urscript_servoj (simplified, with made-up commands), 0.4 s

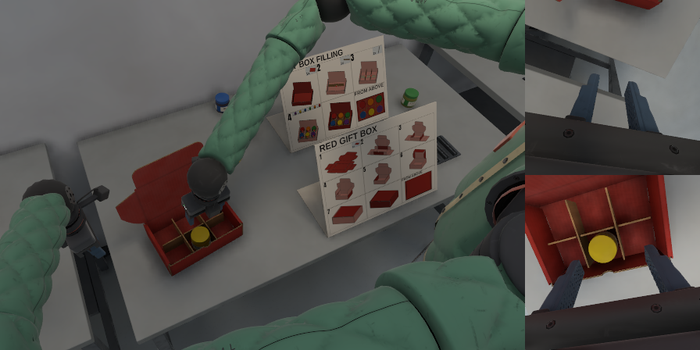R joints 83 5 -117 95 -113 68 -61, 666 176 155, 20 -7 -98, -34 -94 0, 75. L joints 89 58 -115 93 96 -61 -76, 774 424 217, -4 -13 -99, -95 31 0, 32. Torso joints 929. Base. Camera 227 562 1076, 34 -50 -80, -80 -60 4
right: servoj([1.4522, 0.0921, -2.0476, 1.6572, -1.9667, 1.1859, -1.0665])
right: rq_move(82)
left: servoj([1.5467, 1.0038, -2.0097, 1.6274, 1.6679, -1.0684, -1.3183])
left: rq_move(180)
set_torso([0.929])
set_base([0.000, 0.000, 0.0000])

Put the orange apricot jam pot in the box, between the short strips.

right: servoj([1.5217, 0.2496, -2.0502, 1.8444, -1.9712, 1.2182, -1.0099])
right: rq_move(64)
left: servoj([1.5461, 1.0044, -2.0096, 1.6263, 1.6687, -1.0680, -1.3205])
set_base([0.000, 0.000, 0.0006])
